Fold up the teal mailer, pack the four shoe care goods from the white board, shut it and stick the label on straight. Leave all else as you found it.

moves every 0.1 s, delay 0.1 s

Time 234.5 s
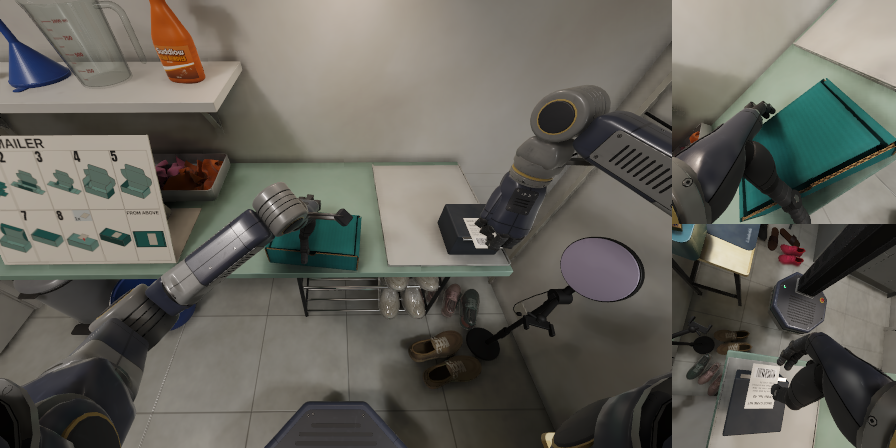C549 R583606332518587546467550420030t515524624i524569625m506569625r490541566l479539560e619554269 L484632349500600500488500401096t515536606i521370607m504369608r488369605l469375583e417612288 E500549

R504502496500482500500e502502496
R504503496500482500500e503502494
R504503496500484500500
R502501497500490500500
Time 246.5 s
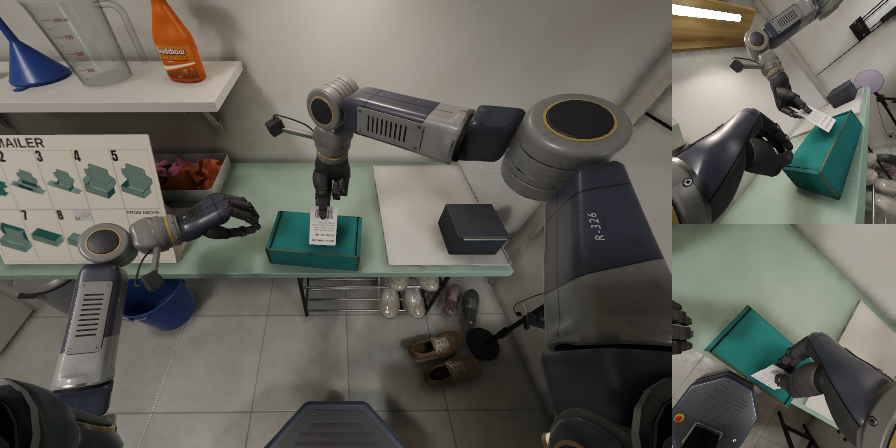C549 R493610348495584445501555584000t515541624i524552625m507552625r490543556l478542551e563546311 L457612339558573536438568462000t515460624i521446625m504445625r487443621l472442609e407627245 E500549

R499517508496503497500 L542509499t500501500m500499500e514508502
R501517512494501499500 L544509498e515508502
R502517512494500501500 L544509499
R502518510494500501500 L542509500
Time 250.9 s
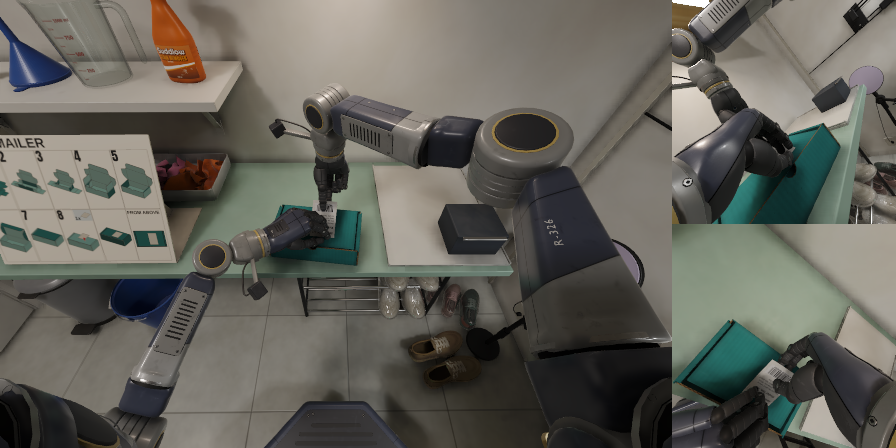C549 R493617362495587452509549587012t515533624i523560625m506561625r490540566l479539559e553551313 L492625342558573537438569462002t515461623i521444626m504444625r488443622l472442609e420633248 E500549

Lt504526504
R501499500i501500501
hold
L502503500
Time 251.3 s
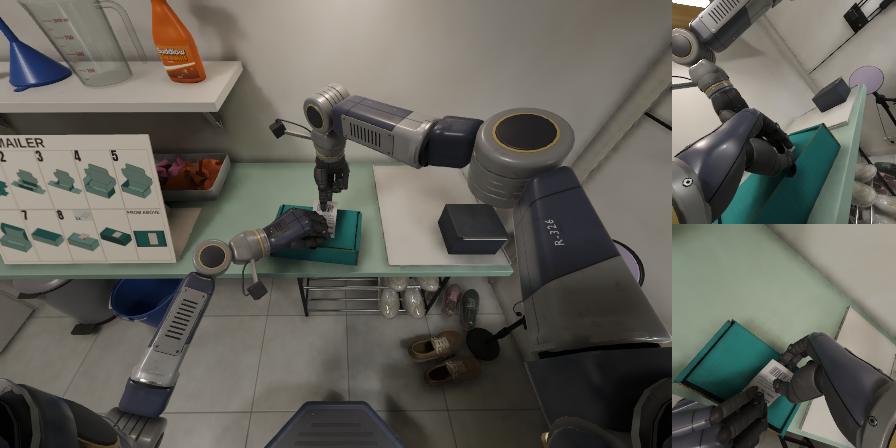C549 R493617362495587452509549587012t515533624i523561626m506561625r490540566l479539559e553551312 L492625342558573537438569462002t515461624i521444626m504444625r488443622l472442609e420633248 E500549

L502498501t504526504
Ri500500499 L499493499
R500500499 L496489496t502521503
R500502497 L496492496t500515501
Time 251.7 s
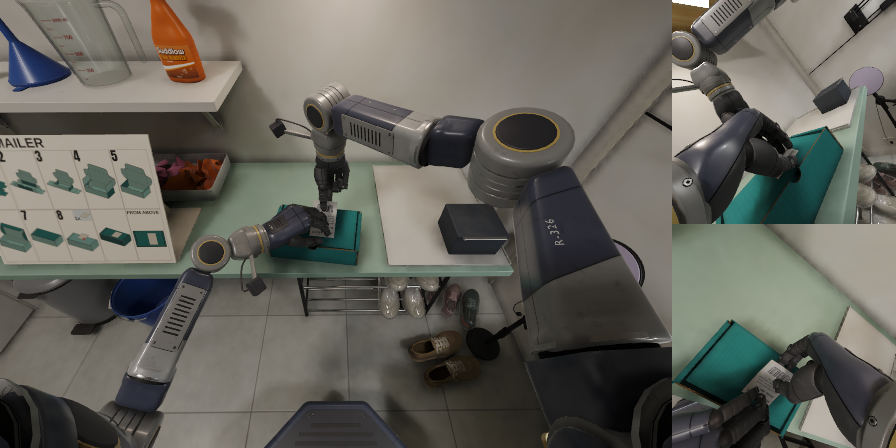C549 R493617362495587452509549587012t515533624i524560626m506561625r490540566l479539559e553551312 L492622342558573536438568462014t519473627i521444626m504444625r488443622l472442609e418632250 E500549

R499504496 Lt498506500
R499505497 Lt498499500
R500505497 Lt498495500
R500505497 Lt498491499
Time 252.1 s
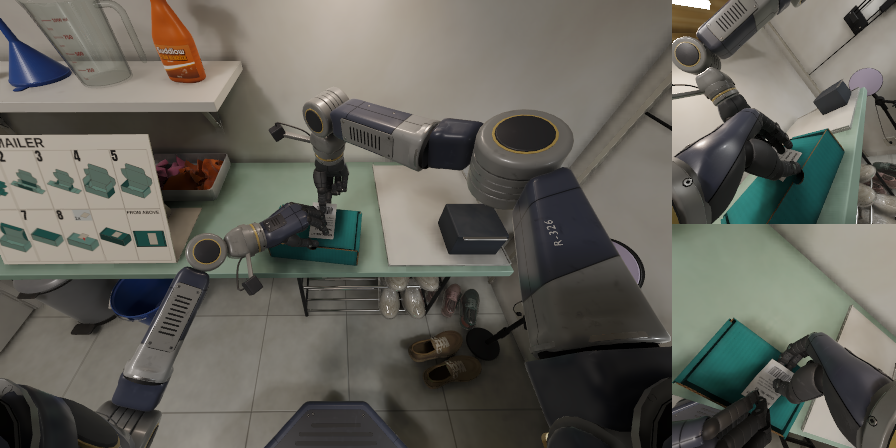C549 R493619361495587452509549587012t515533624i524560625m506561625r490540566l479539559e554551312 L491621342558573536437568462021t517480627i521444626m504444625r488443622l472442609e417631250 E500549

R500505497 Lt498487498
R500504497 Lt499487497
R501503497 Lt499490498
R501502497
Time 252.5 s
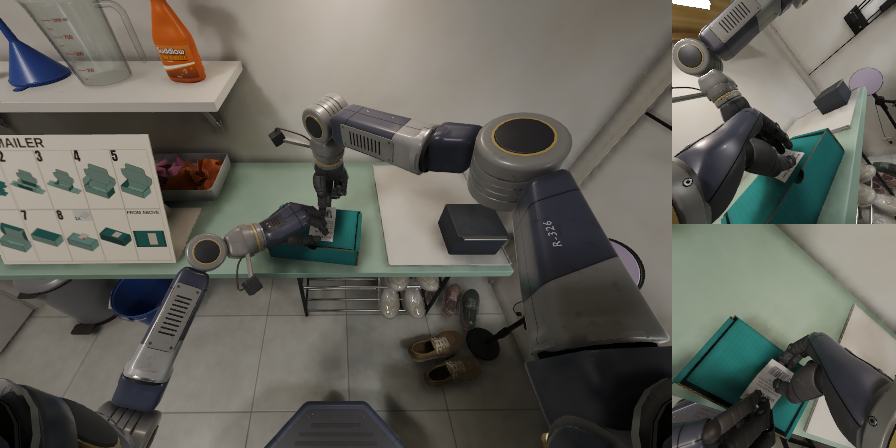C549 R493621360495587452509549587012t515533624i524560625m506561625r490540566l479539559e554552312 L491621342558573536437568462009t515468626i521444626m504444625r488443622l472442609e417631250 E500549

hold
hold
hold
L502502505
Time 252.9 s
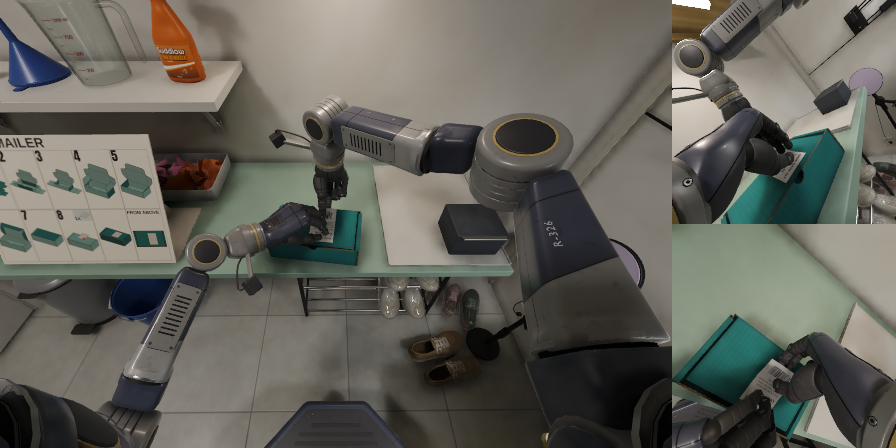C549 R493621360495587452509549587012t515533624i524560625m506561625r490540566l479539559e555553312 L491621342558573536437568462003t515462625i521444626m504444625r488443622l472442609e417631250 E500549

L504505511
L503509509
Ri499500501 L502511503
L501511500
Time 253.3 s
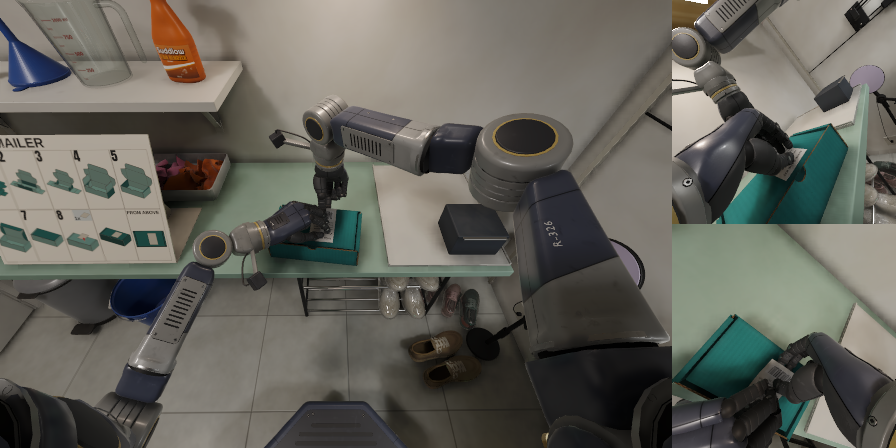C550 R493622360495587452509549587012t515533624i524560625m506561625r490540566l479539559e555553312 L492624345558573536437568462003t515462625i521444626m504444625r488443622l472442609e417631253 E500549

L500510499
L501508500t500505501
L502506500t499508502
R501502503i501500499 Lt499511503
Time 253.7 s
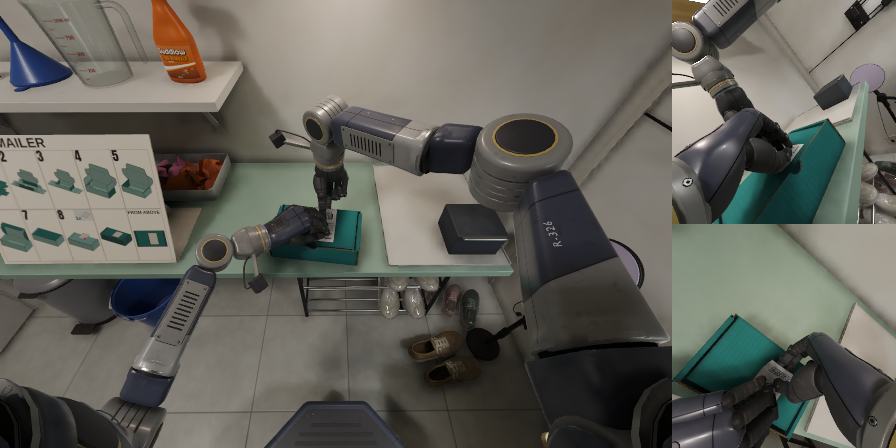C549 R493621360495587452509549587011t515534624i523560626m506561625r490540566l479539559e555553313 L492626346558573536438568462000t516455622i521443626m504444625r488444622l472442609e419632252 E500549

R501503507 Lt499513503
R502502510 Lt499514504
R502498512501500500500 Lt499516504
R502488509506501500500 Lt499517505
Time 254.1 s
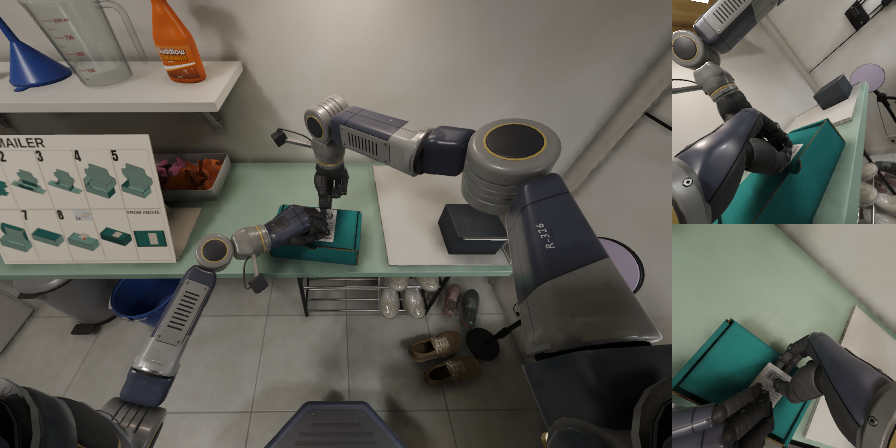C549 R493622364495587452509549587012t515534624i524560625m506561625r490540566l479539559e553554313 L492626346558573536438568462000t516455622i521443626m504444625r488443622l472442609e419632252 E500549

R502479506509502499500e506482497 Lt498518505
R502484503507501499500 Lt498520505
R500494500 Lt498521505
Lt498522505
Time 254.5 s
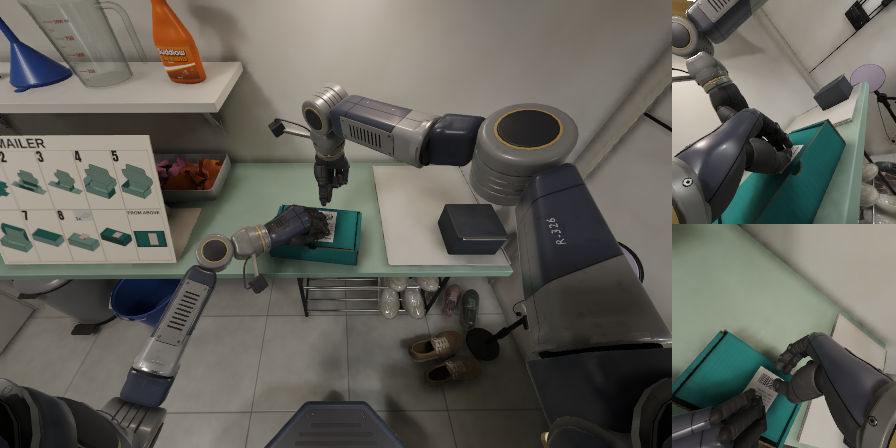C549 R493617367495591460511540591012t515534624i524560625m506561625r490540566l479539559e553550312 L492626346558573536438569462000t515456622i521443626m504444625r488443622l472442609e419632252 E500549

Lt499523505
Lt498524505
Lt498526504
R501501497504501500500t500491500i500509500m500508500 L501501499t498527504
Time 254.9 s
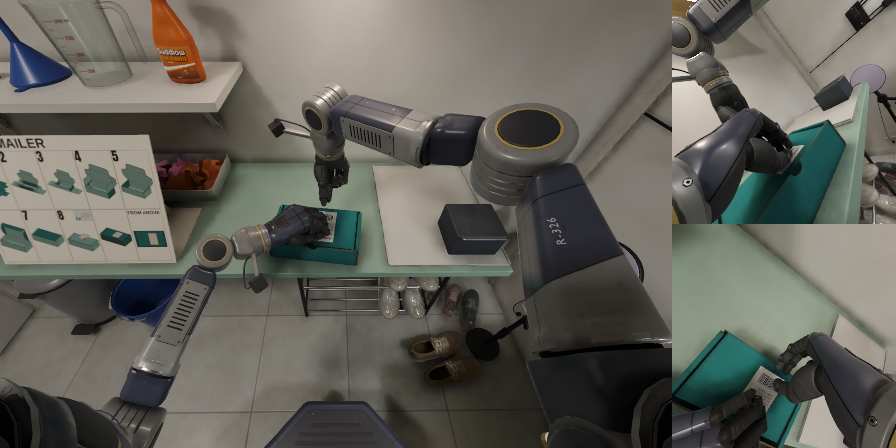C549 R493617366496592460511540591012t515534624i524560625m506561625r490540566l479539559e554550312 L492626346558573536438569462000t515457623i521444626m504444625r488443622l472442609e419632252 E500549

R500502491511501499500t500488500i500512500m500512500 L499490499t499528504e491495506
R500503486516500498500t500489500 L488482497e486493505
R499504483517500498500 L473479494t499519502
R499505483517501498500 L460479494498499503500t499508501
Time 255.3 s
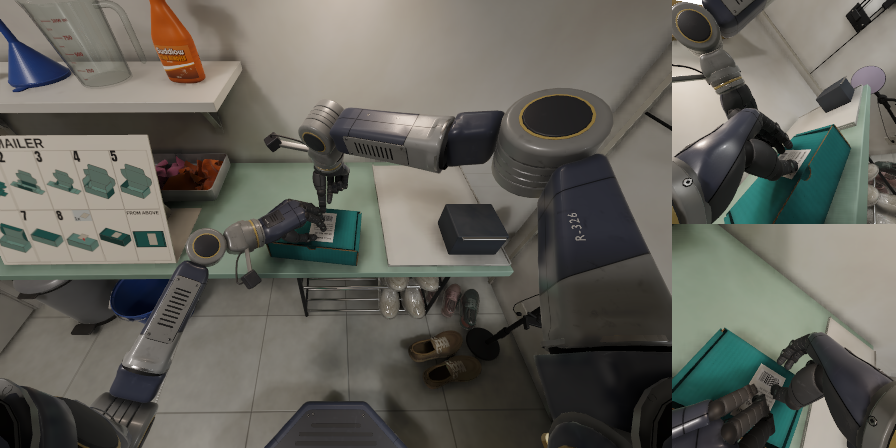C549 R493618364497596473512527596032t515524624i524571625m506571625r490540566l479539559e558545311 L490622345558573536437568462017t515476626i521444626m504444625r488443622l472442609e415630253 E500549

R499505484517501498500e500484495 L454481497496498506500t500486499
R499508486515500499500 L450484500494497508500t501480498
R499512488512500499500 L448485502493497509500t501481497e466475507
R500515492508500499500 L448486503493497510500e465471508
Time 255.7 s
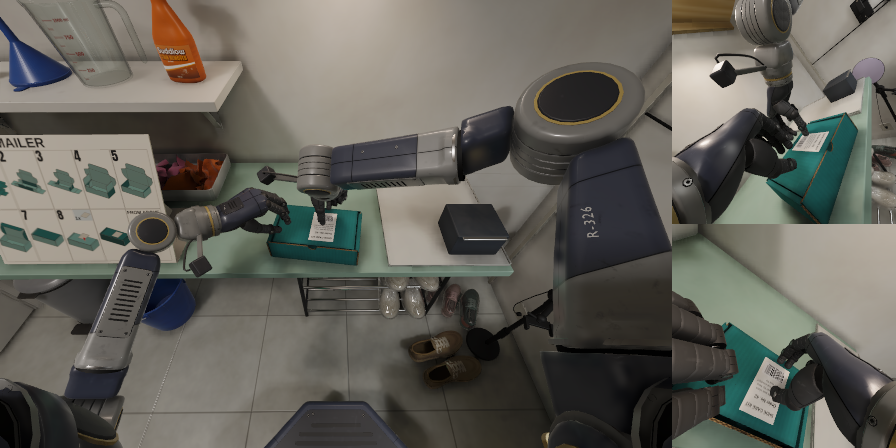C549 R493621358500600500513500599036t515521624i524572625m506573625r490540566l479539559e559539309 L467613344549581533433559455010t515469626i521444626m504444625r488443622l472442609e406625253 E500549

R501517496 L449486504493497511500e469470509
R503505498499500500500 L450485505493496510500t500498500e472469509
R506484499496500501500 L451485505493496510500t500499500
R514471493497497501500 L463488504494497508500
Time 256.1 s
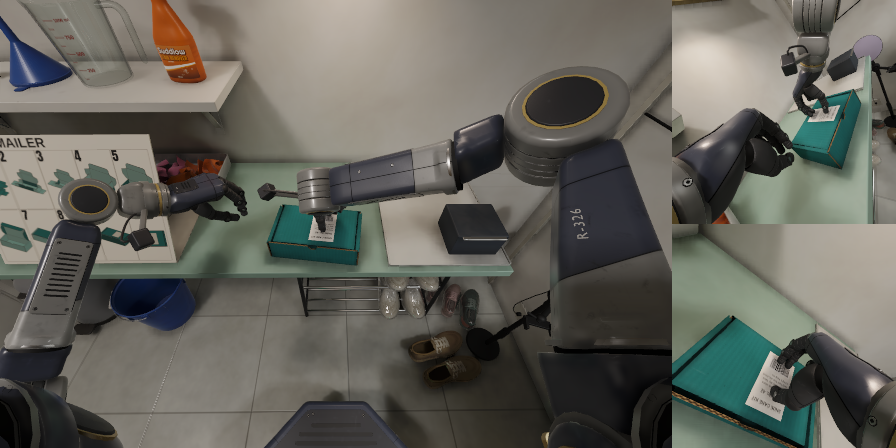C549 R493624356500600503513497599036t515522624i524572625m506573625r490540566l479539559e558540309 L444607346535590526428543446004t515463625i521444626m504444625r488443622l472442609e392612256 E500549

R527469481501493500500e544491489 L484493501497499504500
R536475472504490500500e560505487 L498498499
R540479473505489501500e562509482
R541482473505489501500e561514476
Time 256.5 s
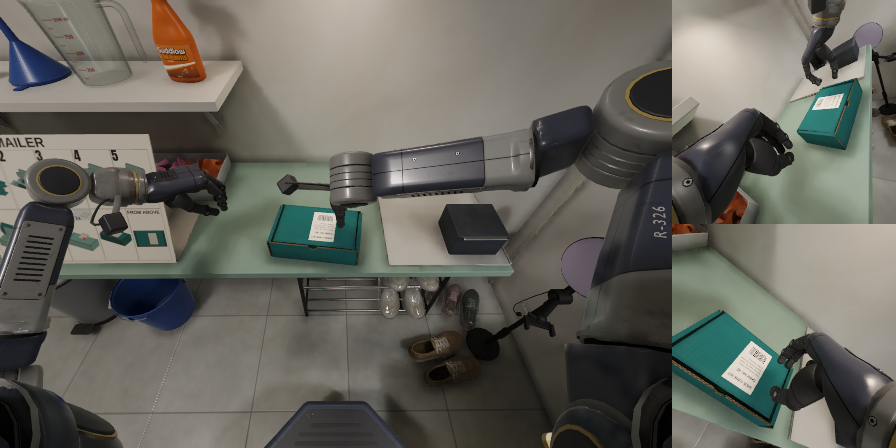C549 R503613349500600505504495600036t515521624i524572625m506573625r490540566l479539559e576537304 L436605347530593523427537443003t515462624i521444626m504444625r488443622l472442609e388606258 E500549

R541483472505489500500e563523470
R541483471505488500500e563530462
R539483472506488500500e557532456
R529487478505491500500e540522462
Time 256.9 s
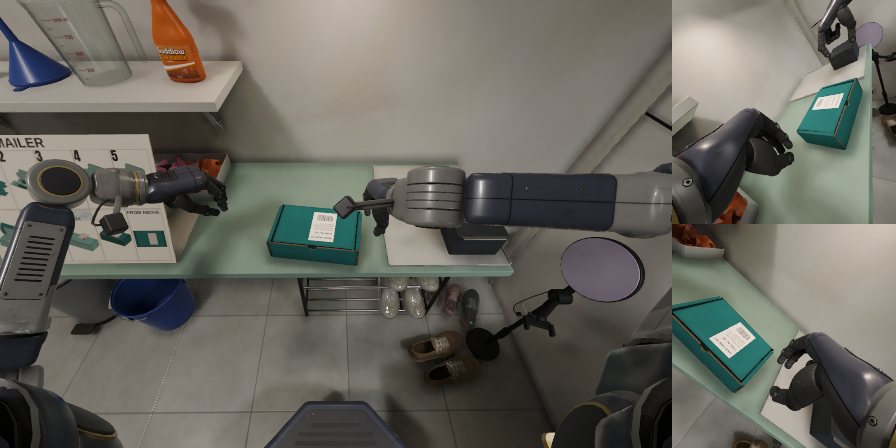C549 R522605336497599514484486598036t515521624i524572625m506573625r490540566l479539559e602545291 L436605347530593523427537443003t515462624i521444626m504444625r488443622l472442609e388606258 E500549

R514494489
R503499498500499500500
L499500500
hold
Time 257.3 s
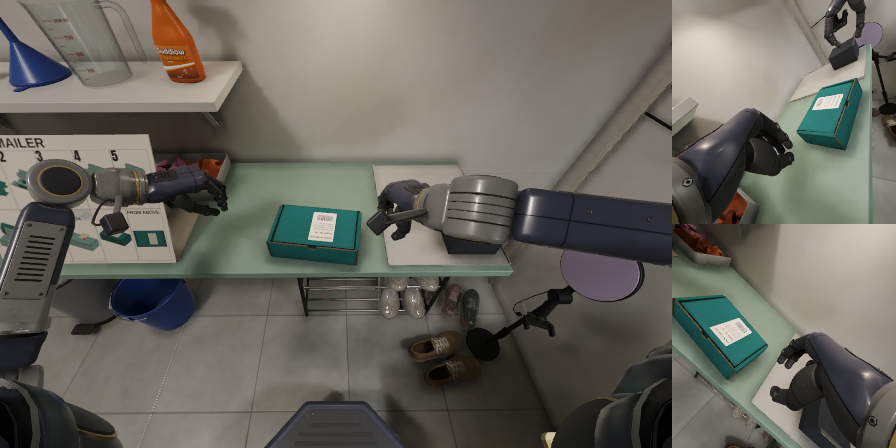C549 R528602333496598517478483596036t515521624i524572625m506573625r490540566l479539559e613551281 L436605347529593523427537443003t515462624i521444626m504444625r488443622l472442609e388606258 E500549

hold
hold
L501499498
R500499499
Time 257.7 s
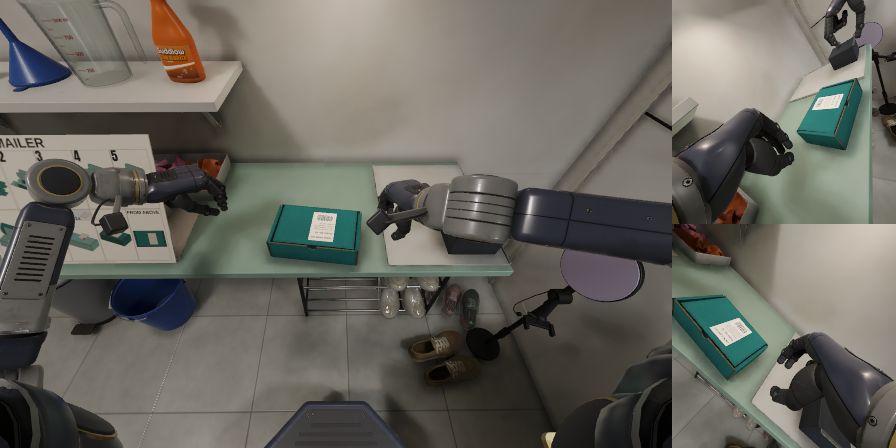C549 R528602333496599517479483596036t515521624i524572625m506573625r490540566l479539559e612551281 L436605347529593523427537443003t515462624i521444626m504444625r488443622l472442609e387606258 E500549

hold
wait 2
Rt500492500i500509500m500508500 Lt500508500i500492500m500491500r500492500l500493500
Rt500483500i500517500m500517500 Lt500517500i500484500m500487500r500483500l501488500
Rt500476500i500523500m500524500 Lt500524500i500478500m500478500r500478500l501478500
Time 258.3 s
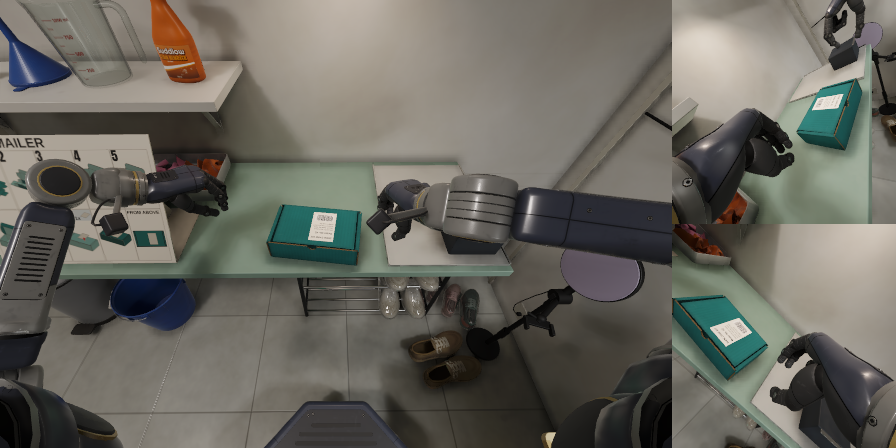C549 R528602333496599517479483596043t515518624i524576625m506577626r490540566l479539559e613551280 L436605347529593523427537443010t515466624i521441626m504440625r488440622l472439609e388606258 E500549

Rt501477500i500526499m500526500 Lt500527500i500476500m500476500r500476500l500472499
Rt500481499 Lt500528500i500472500m500473501r500474500l500476497
Lt500523500i500475500m500472500r500476500l501481495
Lt500517499r500482499l501489495
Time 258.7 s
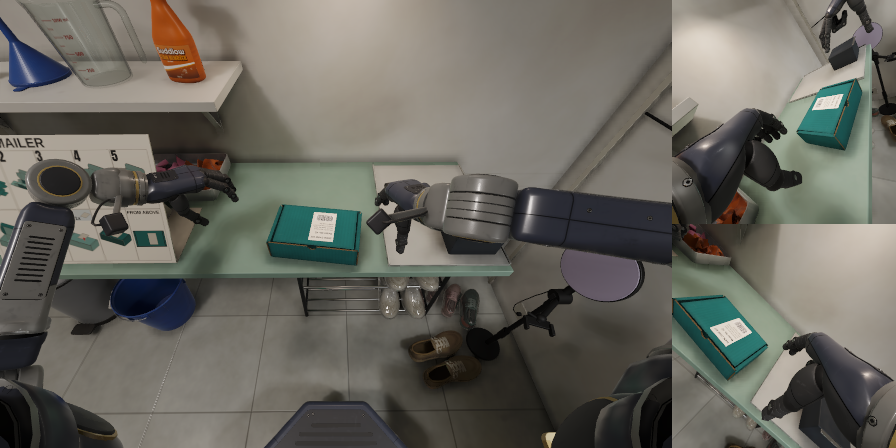C549 R528602333496599517479483596096t515491624i524605624m506605626r490540566l479539559e613551281 L436605347529593523427537443074t515498625i521408626m504410626r488409622l472408608e388606258 E500549

Lt500509498i500492499m500489499r500490499
Li500496499l499493497
Lr500498500
Li500499500
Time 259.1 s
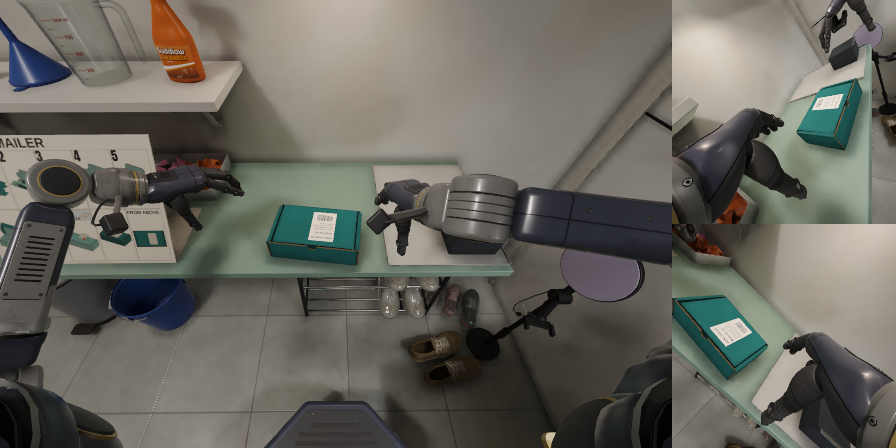C549 R528602333496599517479483596096t515488623i524606624m506606626r490540566l479539559e613551281 L436605347529593523427537443096t515510623i521396625m504395625r488395622l473398604e388606258 E500549

hold
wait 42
L500500500
hold
hold
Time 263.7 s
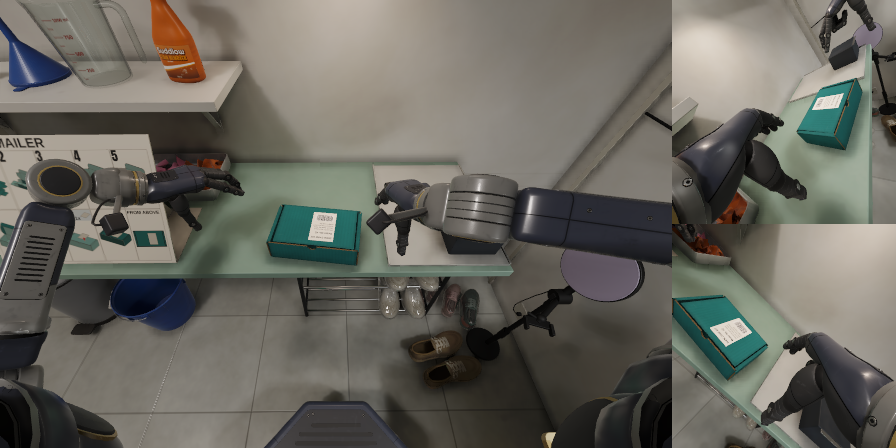C549 R528602333496599517479483596096t515488623i524606624m506606626r490540566l479539559e613551281 L436605347529593523427537443096t515511623i521395624m504395625r487394622l472396603e388606258 E500549

hold
hold
hold
hold
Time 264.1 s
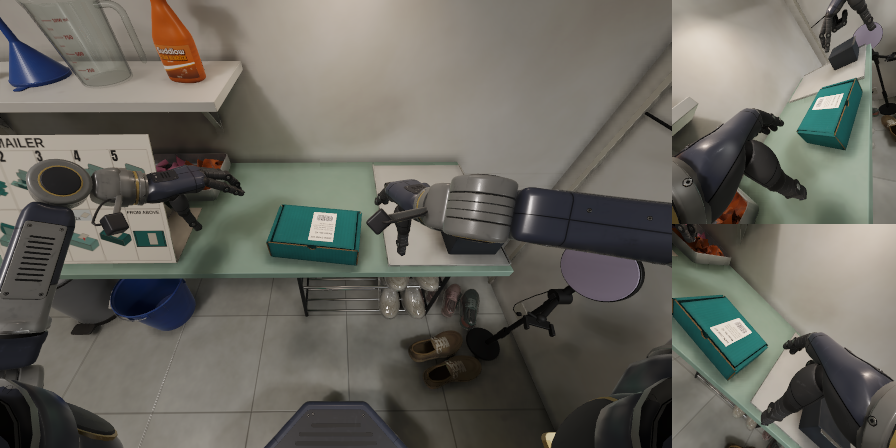C549 R528602333496599517479483596096t515488623i524606624m506606626r490540566l479539559e613551281 L436605347529593523427537443096t515511623i521395624m504395625r487394622l472396603e388606258 E500549

hold
hold
hold
hold
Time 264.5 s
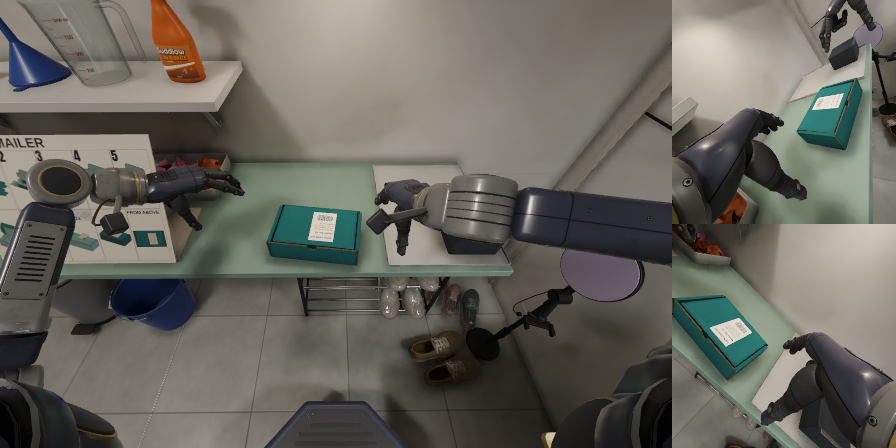C549 R528602333496599517479483596096t515488623i524606624m506606626r490540566l479539559e613551281 L436605347529593523427537443096t515511623i521395624m504395625r487394622l472396603e388606258 E500549

done
